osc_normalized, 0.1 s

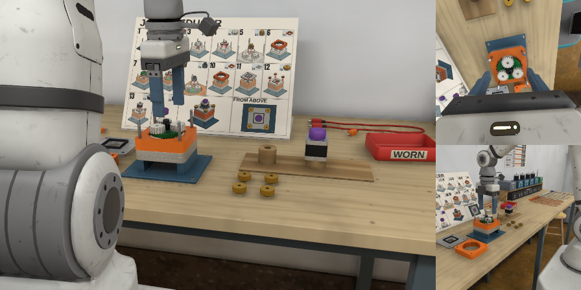R 500 41 130, 0 0 -100, -99 10 0, 78. Base. Camera -222 -220 334, 91 21 -35, 22 -97 -1

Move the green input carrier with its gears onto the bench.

[-0.003, 0.000, -0.062, 0.000, 0.000, 0.036, -0.41, 0.000, 0.000, 0.000]
